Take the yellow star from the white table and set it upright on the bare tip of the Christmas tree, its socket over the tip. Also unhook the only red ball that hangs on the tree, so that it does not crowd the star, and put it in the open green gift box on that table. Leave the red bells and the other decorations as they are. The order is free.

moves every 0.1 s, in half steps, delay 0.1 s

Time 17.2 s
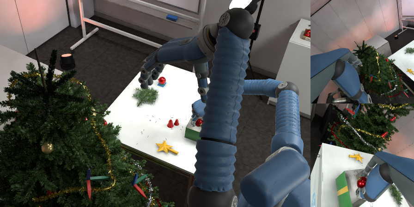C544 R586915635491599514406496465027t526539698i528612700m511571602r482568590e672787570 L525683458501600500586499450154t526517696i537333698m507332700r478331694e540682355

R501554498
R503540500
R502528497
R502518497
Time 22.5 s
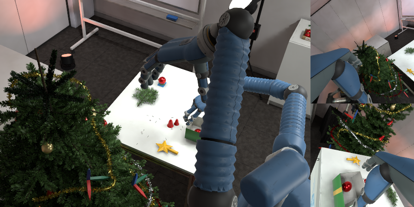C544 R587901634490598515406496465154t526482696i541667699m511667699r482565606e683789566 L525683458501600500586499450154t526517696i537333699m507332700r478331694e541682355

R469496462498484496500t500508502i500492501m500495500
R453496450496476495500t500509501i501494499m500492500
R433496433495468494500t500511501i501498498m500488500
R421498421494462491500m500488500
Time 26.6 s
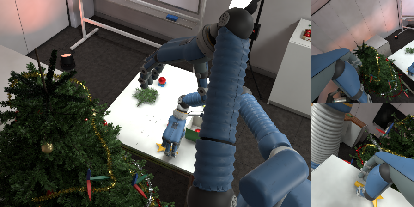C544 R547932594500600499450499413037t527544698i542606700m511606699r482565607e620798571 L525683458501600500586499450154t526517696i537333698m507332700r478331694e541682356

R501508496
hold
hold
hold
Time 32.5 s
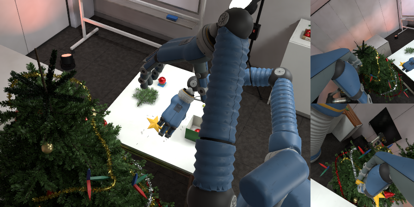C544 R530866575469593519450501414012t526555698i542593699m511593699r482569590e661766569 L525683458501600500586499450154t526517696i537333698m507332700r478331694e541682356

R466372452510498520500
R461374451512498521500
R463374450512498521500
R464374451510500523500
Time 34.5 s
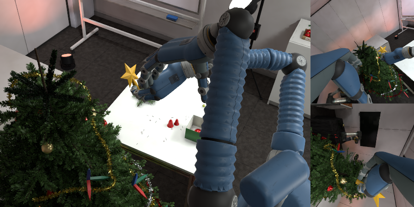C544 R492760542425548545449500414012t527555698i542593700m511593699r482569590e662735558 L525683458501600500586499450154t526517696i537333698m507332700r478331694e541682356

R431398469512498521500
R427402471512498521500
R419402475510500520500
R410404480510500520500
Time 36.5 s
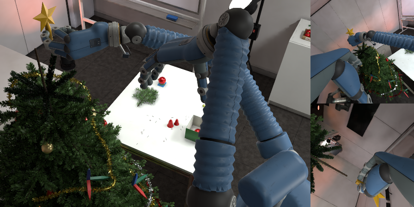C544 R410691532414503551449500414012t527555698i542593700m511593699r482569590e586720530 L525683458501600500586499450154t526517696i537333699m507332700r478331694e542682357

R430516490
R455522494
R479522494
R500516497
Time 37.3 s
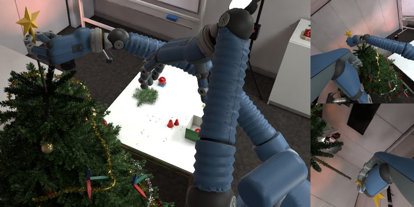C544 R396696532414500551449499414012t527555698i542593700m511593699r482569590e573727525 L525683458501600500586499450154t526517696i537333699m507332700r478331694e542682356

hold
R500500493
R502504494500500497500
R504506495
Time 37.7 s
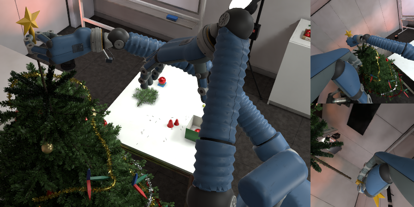C544 R396696532414500551449499414012t527555698i542593700m511593699r482569590e572727525 L525683458501600500586499450154t526517696i537333699m507332700r478331694e542682357

R502510497498500496500
R502512497
R501516498500502497500
R502520497
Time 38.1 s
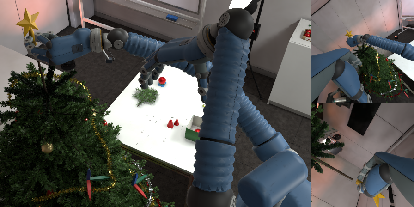C544 R396698533414503551449500414012t527555698i542593700m511593699r482569590e572728525 L525683458501600500586499450154t526517696i537333698m507332700r478331694e542682357

R504522495501500498500
R506522492
R506524492
R506528492i497487495
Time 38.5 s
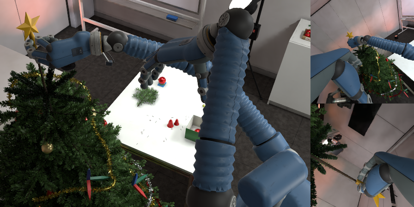C544 R395702533414503551449500414012t527555698i542593700m511593699r482569590e573728526 L525683458501600500586499450154t526517696i537333698m507332700r478331694e542682357

R506532492
R504538491
R503538492
R502536494
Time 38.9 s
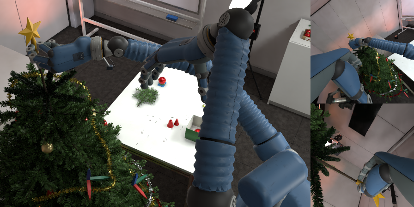C544 R396708533414503551449500414012t527555698i541593699m511593699r482569590e575729528 L525683458501600500586499450154t526517696i537333698m507332700r478331694e542682357

R504528495e484528508
R504520495e484526505
R506510492e482524504
R506504492e483520500
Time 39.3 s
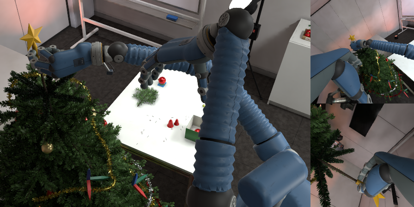C544 R395714533414503551449500414012t527555698i541593699m511593699r482569590e576730530 L525683458501600500586499450154t526517696i537333698m507332700r478331694e542682357

Re481520498
hold
R504498491
hold
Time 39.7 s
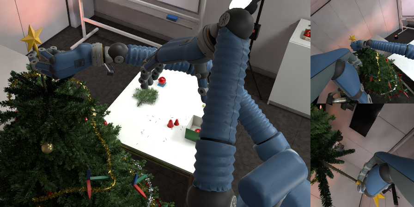C544 R396715533414503551449500414012t526555698i541593699m511593699r482569590e577730531 L525683458501600500586499450154t526517696i537333698m507332700r478331694e542682357

hold
Rt503518495i499491497m500493497
Rt501506498i500497499m500497499
Rt500499500i500501500m500501500
Rt500498500i500502500m500502500
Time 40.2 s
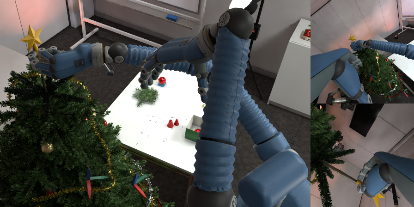C544 R396715533414503551449500414013t526554698i541593699m511593699r482569590e577729531 L525683458501600500586499450154t526517696i537333698m507332700r478331694e542682357

Rt500498500i500503500m500503500
R503498492t500497500i500504500m500504500
Rt500493500i500508500m500508500r500497507
Ri500507500m500507500r500495510
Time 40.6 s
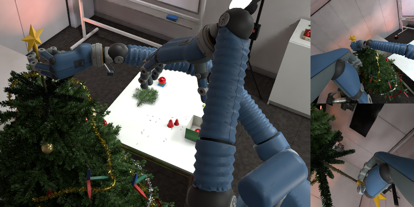C544 R396715533414504551449500414021t526551698i541597699m511597699r482569590e577730531 L525683458501600500586499450154t526517696i537333699m507332700r478331694e542682357

Rr500496511
Ri501502500r500499509
Rm500501500r500501506
Rr500501504
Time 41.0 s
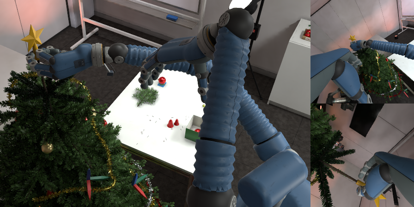C544 R396715533414504551449500414032t526546698i542604699m511603699r482564604e577729531 L525683458501600500586499450154t526517696i537333699m507332700r478331694e542682357

Rr500500502
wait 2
R508496489
R516494485
R528492479
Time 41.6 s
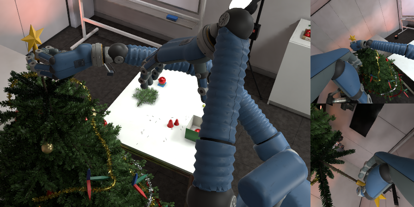C544 R396715533414504551449500414033t526545698i542604699m511604699r482565606e577729531 L525683458501600500586499450154t526517696i537333698m507332700r478331694e542682357

R542488474t501498500i500503500m500503500
R558490473
R574490475t500496500i500504500m500504500
R590496490t500493500i500507500m500507500
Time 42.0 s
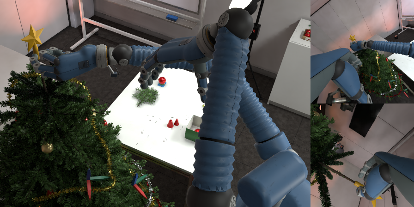C544 R401714531414503551449500414037t526544698i542606699m511606699r482565606e584722531 L525683458501600500586499450154t526517696i537333699m507332700r478331694e542682357

R603498509t500495500i500504500m500504500
R613500529t500489500i500510500m500510500
R617502537t500496500i500503500m500503500
R609502539t500490500i500510500m500510500
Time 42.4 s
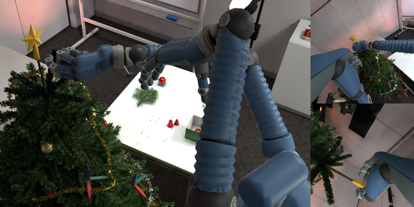C544 R418714532414502551449500414051t526537698i542613699m511613699r482565606e602711532 L525683458501600500586499450154t526517696i537333698m507332700r478331694e542682357

R595502533t500497500i500503500m500503500
R567500520t500489500i500510500m500510500
R544500508
R520500497
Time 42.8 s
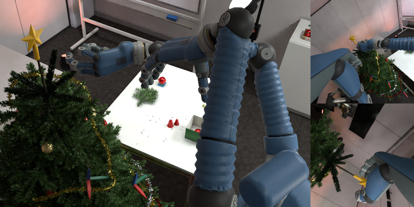C544 R435714539414502550450500414068t526528698i542622700m511622699r482565606e618711538 L525683459501600500586499450154t526517696i537333698m507332700r478331694e542682357

hold
hold
hold
R505496496
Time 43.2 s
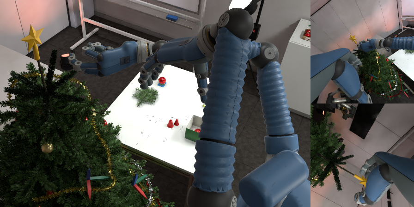C544 R437715539414503551449500414080t526522698i542627699m511627699r482565606e620711539 L525683458501600500586499450154t526517696i537333698m507332700r478331694e541682356

hold
hold
R503498492
R504500491
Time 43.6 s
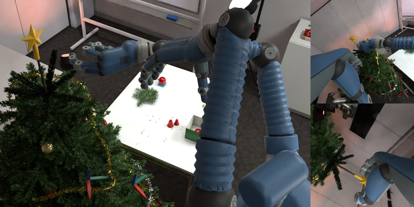C544 R438715540414503551449500414080t526522698i542627699m511627699r482565606e621711539 L525683458501600500586499450154t526517696i537333698m507332700r478331694e542682357

hold
hold
hold
R502496494
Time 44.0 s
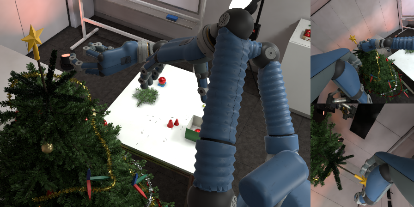C544 R438715540414503551449500414080t526522698i542627699m511627699r482565606e621711539 L525683458501600500586499450154t526517696i537333698m507332700r478331694e542682356

hold
hold
hold
hold
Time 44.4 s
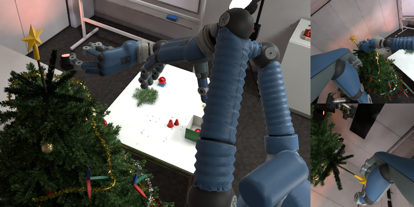C544 R438715540414504551449500414080t526522698i542627699m511627699r482565606e621711539 L525683458501600500586499450154t526517696i537333699m507332700r478331694e542682357

hold
hold
hold
hold
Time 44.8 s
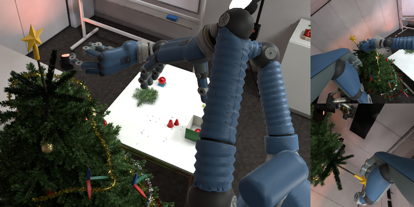C544 R438715540414504551449500414080t526522698i542627699m511627699r482565606e621711539 L525683458501600500586499450154t526517696i537333698m507332700r478331694e542682357

hold
hold
hold
hold
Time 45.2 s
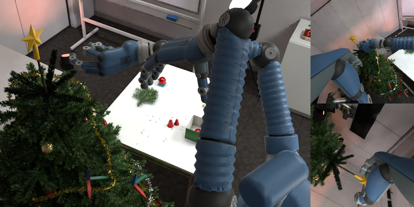C544 R438715540414504551449500414080t526522698i542627699m511627699r482565606e621711539 L525683458501600500586499450154t526517696i537333699m507332700r478331694e542682357

hold
hold
hold
hold
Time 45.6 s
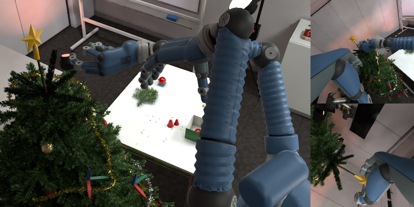C544 R438715540414504551449500414080t526522698i542627699m511627699r482565606e621711539 L525683458501600500586499450154t526517696i537333699m507332700r478331694e542682357

done
